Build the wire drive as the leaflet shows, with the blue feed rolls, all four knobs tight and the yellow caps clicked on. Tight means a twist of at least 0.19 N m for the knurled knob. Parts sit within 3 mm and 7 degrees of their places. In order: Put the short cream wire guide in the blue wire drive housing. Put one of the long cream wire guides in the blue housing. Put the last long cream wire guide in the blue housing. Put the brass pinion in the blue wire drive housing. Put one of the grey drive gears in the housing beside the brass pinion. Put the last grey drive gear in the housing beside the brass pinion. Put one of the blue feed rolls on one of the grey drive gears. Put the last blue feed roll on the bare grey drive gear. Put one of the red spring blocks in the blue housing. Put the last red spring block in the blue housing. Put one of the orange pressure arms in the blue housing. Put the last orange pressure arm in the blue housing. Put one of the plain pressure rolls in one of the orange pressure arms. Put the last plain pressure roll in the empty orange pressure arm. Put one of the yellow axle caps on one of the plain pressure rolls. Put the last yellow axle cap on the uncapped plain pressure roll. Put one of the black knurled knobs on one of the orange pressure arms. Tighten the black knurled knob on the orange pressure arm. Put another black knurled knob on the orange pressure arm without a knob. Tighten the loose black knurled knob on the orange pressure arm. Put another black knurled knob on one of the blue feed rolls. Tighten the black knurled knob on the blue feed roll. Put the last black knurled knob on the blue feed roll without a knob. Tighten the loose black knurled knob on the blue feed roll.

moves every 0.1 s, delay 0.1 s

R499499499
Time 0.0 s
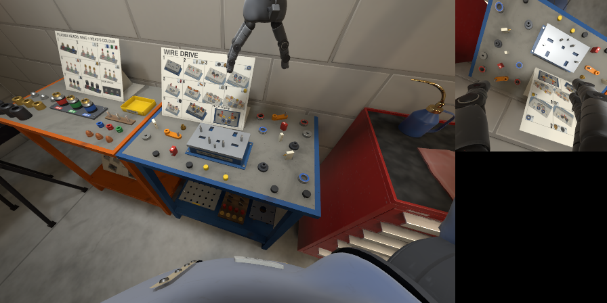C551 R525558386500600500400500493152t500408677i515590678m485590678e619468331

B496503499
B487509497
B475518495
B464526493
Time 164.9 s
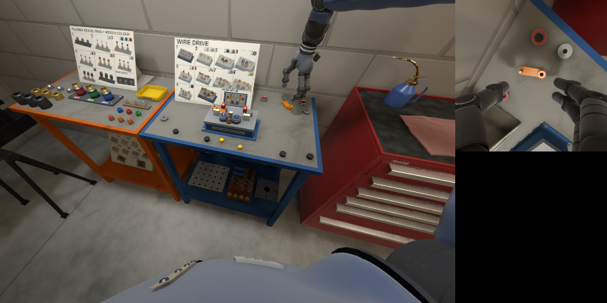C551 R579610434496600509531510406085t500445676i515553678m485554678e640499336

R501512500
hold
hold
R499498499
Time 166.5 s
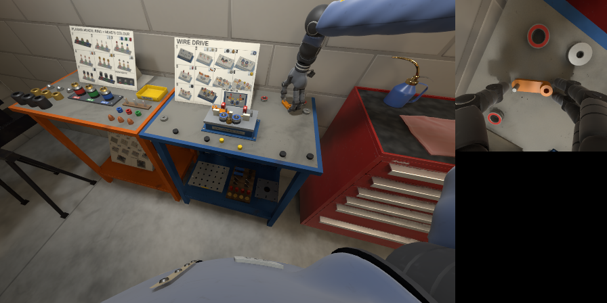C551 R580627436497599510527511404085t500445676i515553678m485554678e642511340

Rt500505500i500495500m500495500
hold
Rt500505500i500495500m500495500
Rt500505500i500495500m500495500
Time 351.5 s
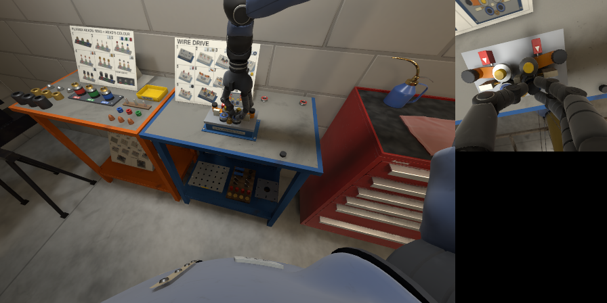C551 R509607388500600500585500447010t500483675i515514677m485517678e603479348

hold
Rt500517492i500488495m500485494
Rt500506498i500496499m500495499
Rt500499500i500501500m500501500
Rt500498500i500502500m500502500
Rt500497500i500503500m500503500
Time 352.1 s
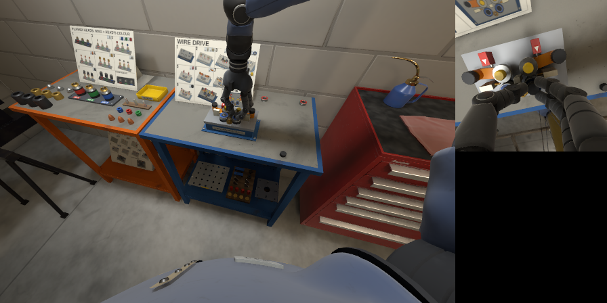C551 R509607388500600500584500446011t500483676i515515678m485519678e603479348

hold
R499499497t500498500
Rt500498500m500500499
R499499498500497500500i500501499
R499497498500485500500m500499500
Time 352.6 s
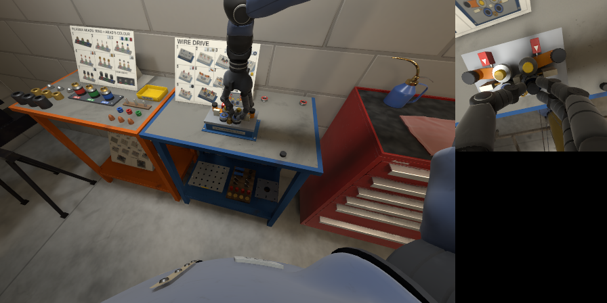C551 R509607388500600500584500446018t500479676i515518678m485522678e603479348

R500495497500472500500
R500495497500463500500t500501500e496491495
R499498498500460500500e494490495
R498501498501461500500t500500501i500502501
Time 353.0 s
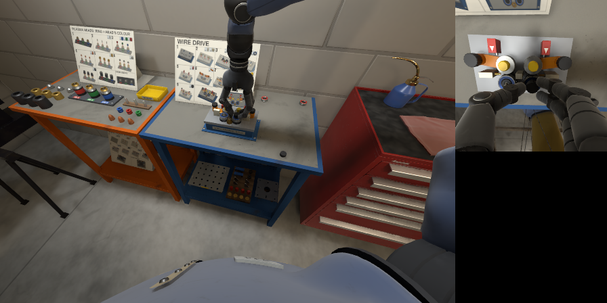C551 R510606387500600499598500478019t500479676i515519677m485521678e602477346

R498503498500466500500t500502501i500498501m500496500
R499503498500480500500t500503501i500501501m500495500
R499500499500493500500t500504500i500501500m500495500
Rt500505500m500501500
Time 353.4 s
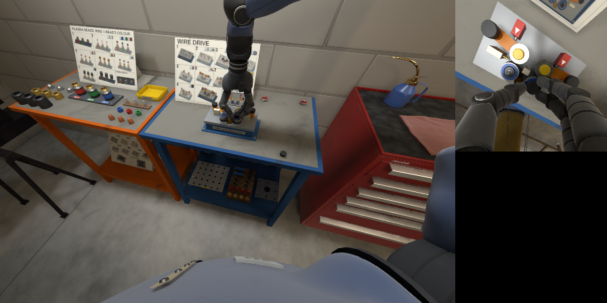C551 R509607387500600499597500524016t500480677i515520678m485519678e600474345

Rt500508497i500493498m500494498
Rt500514494i500487496m500489495
R499499499500502500500t500510495i500490497m500490496
R499499499500509500500t500512494i500490497m500488496
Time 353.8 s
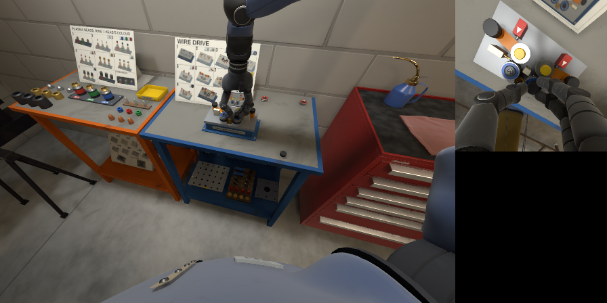C551 R509607387500600499597500525013t500483676i515519678m485518678e600474345

R499498500500517500500t500515493i500489496m500487495
R499498500500526500500t500518492i500487495m500485494e503506503
R499498500500532500500t500520491i500486495m500483493
R499498499500535500500t500523489i500484494m500480492
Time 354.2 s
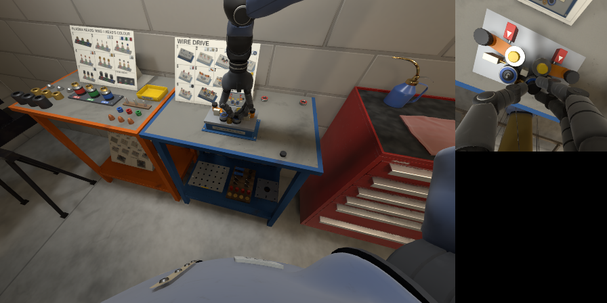C551 R509607387500600499600500508012t500483676i515518677m485518678e601475346

R499498498500534500500t500523488m500478491
R499498497500530499500
R499498496500523499500e502505503
R499498496500513500500e502502501
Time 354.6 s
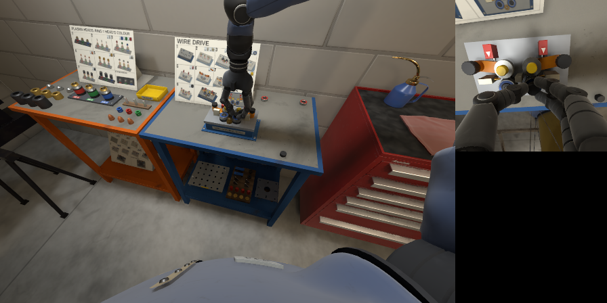C551 R509607388500600499590500457010t500484676i515514677m485518678e603479347

R499498496500505500500
hold
hold
R499498496500501500500t500512495i500494498m500489496
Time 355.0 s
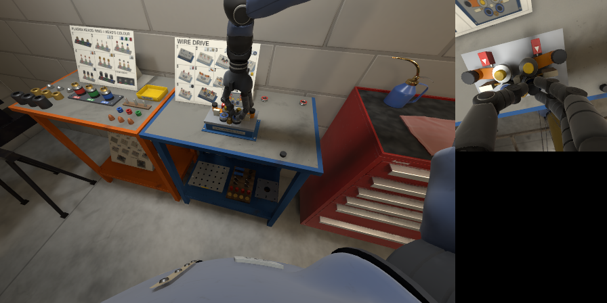C551 R509607388500600500585500447010t500484675i515514677m485518678e603479347

Rt500499500i500499500m500499500
Rt500499500i500502500m500501500
Rt500498500i500503500m500503500
Rt500499500i500503500m500504500
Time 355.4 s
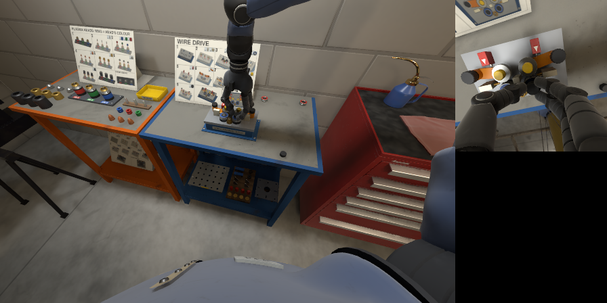C551 R510607388500600500584500446014t500480676i515516677m485519678e603479347

Rt500499499m500503500
Rm500501500
Ri500501499
R499498498500492500500
R500495498500479500500
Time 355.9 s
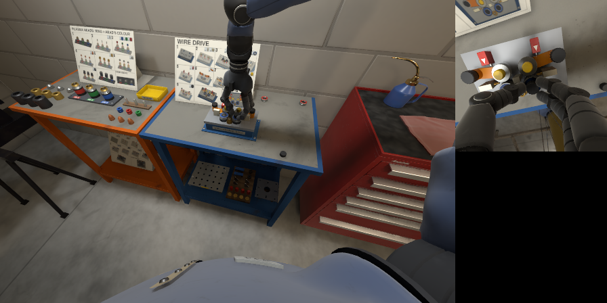C551 R510607388500600500584500446018t500479676i515518677m485522678e603479347

R501494498500468500500
R500495498500461500500e496491495
R498500498500460500500e493491496
R497503498500462500500t500501500i500500501
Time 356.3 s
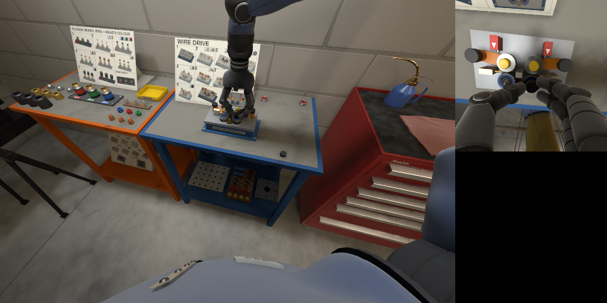C551 R510606387500600499599500485019t500479675i515519676m485522678e602476346

R498504498500472500500t500497501i500504502m500495500
R499502499500487500500t500497501
Rm500495500
Rm500495500
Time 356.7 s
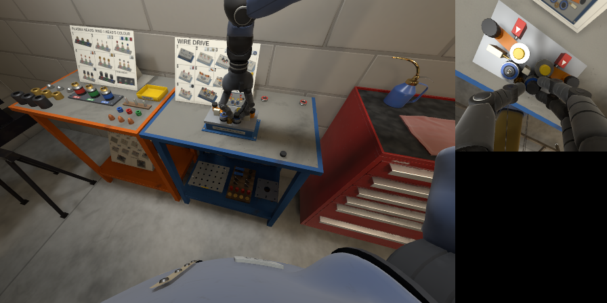C551 R510607387500600499597500524020t500478676i515521678m485520678e600474345

Rm500499500
Rt500509497i500493498m500493497
Rt500518493i500485495m500486494
Rt500524489i500480492m500481491
Rt500518492i500486495m500483493
